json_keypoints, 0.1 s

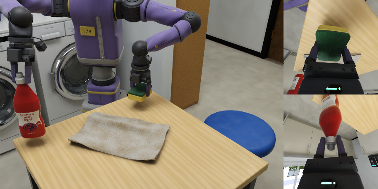R 514 -105 238, 35 -1 -94, 5 100 0, 30. L 235 215 64, 0 0 -100, 34 94 0, 58. Camera 1234 355 638, -86 -11 -50, -13 99 0
{"right": {"points": [472.8, -103.4, 350.8, 513.1, -130.0, 238.2, 515.5, -80.0, 238.3]}, "left": {"points": [235.2, 215.2, 183.6, 248.4, 251.8, 63.7, 221.9, 178.7, 63.6]}}

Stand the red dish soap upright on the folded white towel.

{"right": {"points": [462.2, -75.2, 352.5, 503.8, -84.1, 239.8, 503.3, -63.9, 239.9]}, "left": {"points": [235.3, 215.9, 183.4, 248.4, 252.0, 63.4, 222.2, 179.7, 63.5]}}
